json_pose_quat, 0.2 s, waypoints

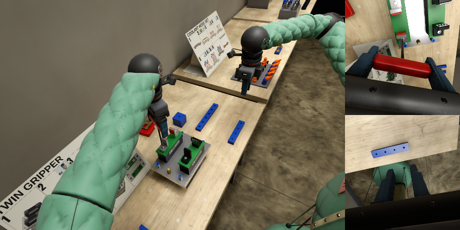R 524 -271 219, -1 1 -100, -1 -100 -1, 28. L 701 91 265, 0 0 -100, -91 43 0, 83. Base. Camera 376 408 738, 45 -56 -70, -83 -54 -11
{"right": {"position": [0.524, -0.271, 0.219], "rotation": [0.004, -1.000, 0.007, 0.005], "gripper": 0.028}, "left": {"position": [0.701, 0.091, 0.265], "rotation": [0.002, -0.536, 0.844, 0.001], "gripper": 0.083}, "base": [0.000, 0.000, 0.000]}

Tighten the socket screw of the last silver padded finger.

{"right": {"rotation": [0.000, -1.000, 0.008, 0.004]}, "left": {"position": [0.702, 0.090, 0.280], "rotation": [0.004, -0.791, 0.612, 0.000], "gripper": 0.060}}
